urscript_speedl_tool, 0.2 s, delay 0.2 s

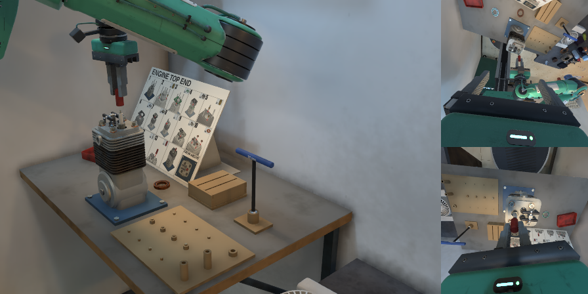R -250 300 1111, 0 100 0, -81 0 58, 17. L -169 51 1316, -28 83 -48, 79 -9 -61, 110. Base. Camera 610, 0 38 93, 100 1 0

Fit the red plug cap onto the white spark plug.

speedl(in_tool([0.000, 0.000, 0.000, 0.00, 0.00, 0.00]), a=5) # right
rq_move(224) # right
speedl(in_tool([0.000, 0.000, 0.000, 0.00, 0.00, 0.00]), a=5) # left
rq_move(0) # left
set_base([0.000, 0.000, 0.00])
